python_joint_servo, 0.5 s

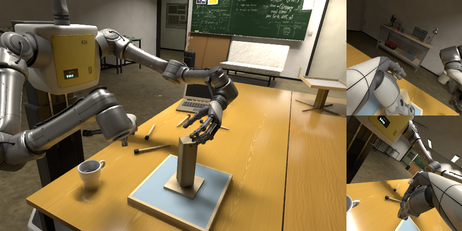R joints 35 36 -15 104 111 -99 -60, 515 -134 207, -17 36 -92, -46 80 39, 0, tips 19 44 121, 20 59 123, 7 48 71, -11 45 64. L joints 65 26 -40 61 113 -68 4, 713 -33 262, -59 -58 -56, -70 71 0, 77, tips 11 -4 134, 24 -98 136, 7 -98 136, -11 -98 132. Torso joints 708. Base. Camera 997 -680 612, -44 81 -39, 87 50 5
right.servo_j([0.609, 0.625, -0.269, 1.823, 1.940, -1.728, -1.050])
right.gripper.move(0.000)
right.move_thumb(0.019, 0.044, 0.121)
right.move_index(0.020, 0.059, 0.123)
right.move_middle(0.007, 0.048, 0.071)
right.move_ring(-0.011, 0.045, 0.064)
left.servo_j([1.138, 0.455, -0.705, 1.060, 1.965, -1.180, 0.072])
left.gripper.move(0.077)
left.move_thumb(0.011, -0.004, 0.134)
left.move_index(0.024, -0.098, 0.136)
left.move_middle(0.007, -0.098, 0.136)
left.move_ring(-0.011, -0.098, 0.132)
torso.move(0.708)
base.move(0.000, 0.000, 0.000)

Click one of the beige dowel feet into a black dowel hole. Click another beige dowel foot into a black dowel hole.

right.move_thumb(0.021, 0.052, 0.118)
right.move_index(0.021, 0.051, 0.118)
right.move_middle(0.007, 0.049, 0.068)
right.move_ring(-0.011, 0.046, 0.061)
left.servo_j([1.138, 0.454, -0.705, 1.058, 1.966, -1.180, 0.070])
left.gripper.move(0.072)
left.move_thumb(0.009, 0.010, 0.133)
left.move_index(0.017, -0.112, 0.134)
left.move_middle(0.006, -0.047, 0.085)
left.move_ring(-0.012, -0.044, 0.082)
